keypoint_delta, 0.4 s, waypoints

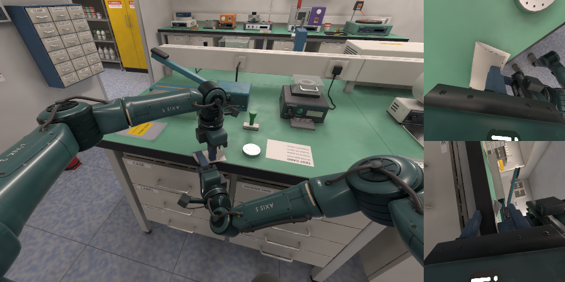R -38 416 420, -34 0 94, 0 -100 0, 60. L 1 405 438, 1 100 0, 40 0 -92, 0. Head 15 38. Camera 1268, 0 62 79, 100 0 0

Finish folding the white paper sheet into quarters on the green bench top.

R502500502501454500500546500 L499508500500500497500500497
